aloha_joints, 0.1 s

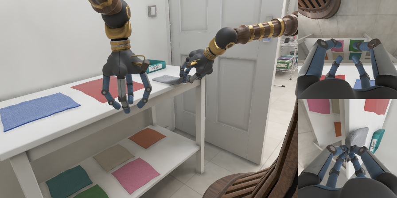R joints -69 -24 13 109 -39 -64 115, 472 -42 833, 74 -2 -68, 47 -71 53, 8, tips 0 -14 181, 12 4 180, 1 14 181, -14 -1 181. L joints 83 72 -137 119 46 -63 11, 388 375 859, 0 0 -100, -70 71 0, 54, tips 0 37 179, 37 0 179, 0 -37 179, -37 0 179. Torso joints 547. Camera -124 718 1107, 71 -60 -36, -67 -74 -9
[1.441, 1.257, -2.399, 2.084, 0.802, -1.093, 0.186, 0.28, 0.000, 0.037, 0.179, 0.037, 0.000, 0.179, 0.000, -0.037, 0.179, -0.037, 0.000, 0.179, -1.201, -0.416, 0.220, 1.898, -0.683, -1.114, 2.010, 0.04, 0.000, -0.014, 0.181, 0.012, 0.004, 0.180, 0.001, 0.014, 0.181, -0.014, -0.001, 0.181, 0.547]

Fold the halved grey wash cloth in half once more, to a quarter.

[1.441, 1.258, -2.398, 2.085, 0.804, -1.093, 0.186, 0.28, 0.000, 0.037, 0.179, 0.037, 0.000, 0.179, 0.000, -0.037, 0.179, -0.037, 0.000, 0.179, -1.192, -0.357, 0.337, 1.989, -0.425, -1.249, 1.764, 0.00, 0.000, 0.006, 0.169, -0.014, 0.000, 0.164, 0.000, -0.014, 0.163, 0.013, 0.000, 0.163, 0.546]
